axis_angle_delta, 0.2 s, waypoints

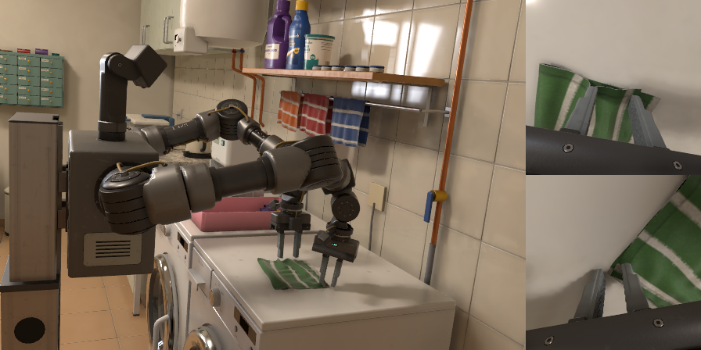R 601 -113 873, -8 7 -99, -76 65 10, 22. L 568 80 879, -2 -9 -100, 100 2 -2, 40. Base. Camera -50 -1242 1375, 36 92 -18, 93 -35 8

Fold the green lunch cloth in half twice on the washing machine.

right position: 0.2 -0.3 1.0; rotation: 0.20 -0.07 0.98 1.2; gripper: 2.3
left position: -0.1 0.0 1.0; rotation: 0.03 0.05 -1.00 0.3
base: 0.0 0.0 0.0
